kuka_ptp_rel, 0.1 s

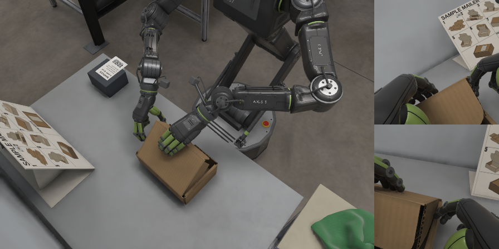R joints 61 7 -63 67 40 -55 67, 619 85 871, -2 51 -86, 100 -2 -4, 75, tips 10 2 124, 25 92 126, 6 91 125, -10 41 66, -21 39 60. L joints 72 49 -80 97 41 -44 65, 612 173 922, 25 -27 -93, -96 3 -27, 80, tips 15 1 124, 21 -94 125, 4 -94 125, -12 -95 122, -28 -94 108. Torso joints 393. Base. Camera 904 573 1801, -35 -39 -85, -72 70 -2

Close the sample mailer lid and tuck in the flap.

R: GRIP(71.5)
R: SET_thumb({thumb_x 1.2, thumb_y -0.1, thumb_z 0.9})
L: PTP_REL {A1 0.31, A2 -0.19, A3 -0.18, A4 -0.45, A5 1.08, A6 -0.29, A7 -0.59}
L: GRIP(76.3)
